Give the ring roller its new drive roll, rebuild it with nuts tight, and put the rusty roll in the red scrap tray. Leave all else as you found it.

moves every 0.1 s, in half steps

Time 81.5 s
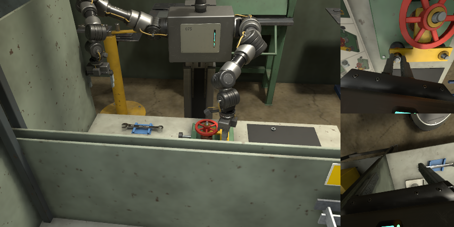C537 R399704588500600500600500493110e385610643 L551727503500600500538500592018e582638556

hold
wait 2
L499500502500452500500
L499500502500404500500
L499500502500378500500
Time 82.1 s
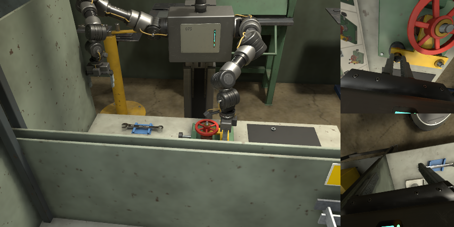C537 R399704588500600500600500493110e385610643 L551727503501600500508500600018e582640556

L499500502500376500500
L500500500499378502500e501516498
L500500500499376502500e503508499
L500500500500378500500e503500499
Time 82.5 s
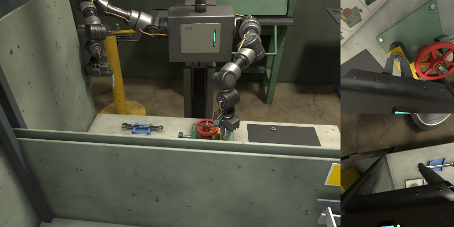C537 R399704588500600500600500493110e385610643 L551727503500600500429500570018e582643555

L499500502500378500500
L499500502500380500500e503500499
L499500502500378500500e503498499
L500500500500378500500e503496499
